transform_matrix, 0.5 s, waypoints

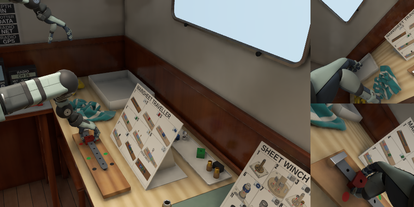R 519 -23 868, 0 0 -100, 98 -19 0, 38, tips 13 14 105, 17 65 105, 4 65 105, -10 59 102. L 520 193 1280, 0 0 -100, -100 0 0, 81, tips 13 10 103, 18 -89 104, 3 -89 105, -11 -90 102. Base. Camera -7 -1139 1660, 57 69 -45, 78 -62 3
right matrix: 0.187 0.982 -0.002 0.519 0.982 -0.187 -0.002 -0.023 -0.002 -0.002 -1.000 0.868; gripper: 0.038; thumb: 0.013 0.014 0.105; index: 0.017 0.065 0.105; middle: 0.004 0.065 0.105; ring: -0.010 0.059 0.102
left matrix: 0.000 -1.000 -0.002 0.520 -1.000 0.000 0.000 0.193 0.000 0.002 -1.000 1.280; gripper: 0.081; thumb: 0.013 0.010 0.103; index: 0.018 -0.089 0.104; middle: 0.003 -0.089 0.105; ring: -0.011 -0.090 0.102
base: 0.000 0.000 0.000

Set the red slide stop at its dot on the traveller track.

right matrix: 0.186 0.983 -0.006 0.520 0.983 -0.186 0.002 -0.021 0.001 -0.007 -1.000 0.868; gripper: 0.025; thumb: 0.013 0.013 0.105; index: 0.019 0.065 0.105; middle: 0.004 0.067 0.105
left matrix: 0.000 -1.000 -0.001 0.520 -1.000 0.000 0.000 0.193 0.000 0.001 -1.000 1.280
